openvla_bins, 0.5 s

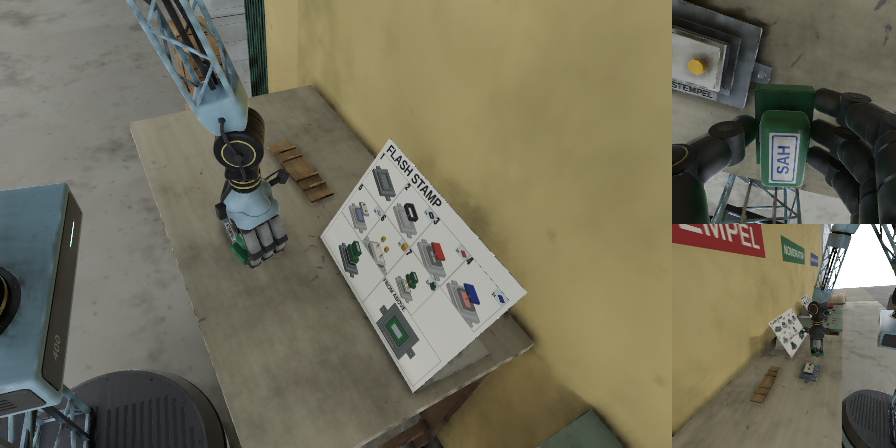R -181 39 918, -8 66 75, 67 59 -45, 44, tips 0 -35 175, 30 32 178, 0 32 178, -30 33 178. Base. Camera 1616, 8 -66 -75

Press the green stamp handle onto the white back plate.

119 102 146 135 66 58 49 128 128 128 128 128 128 128 128 128 128 128 128 128 128 128
